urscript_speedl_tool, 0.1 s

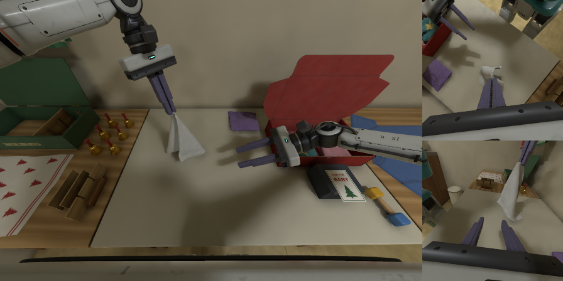R 105 419 275, -88 47 1, 1 0 100, 51. L -132 285 370, 19 97 -15, -68 2 -73, 4. Base. Head 0 50. Camera 551, 0 77 64, 100 0 0

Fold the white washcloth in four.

speedl(in_tool([0.000, 0.000, 0.000, 0.00, 0.00, 0.00]), a=5) # right
rq_move(153) # right
speedl(in_tool([0.103, 0.037, -0.065, -0.03, 0.13, -0.08]), a=5) # left
rq_move(255) # left
set_base([0.000, 0.000, 0.00])
set_head([0.00, 0.00])
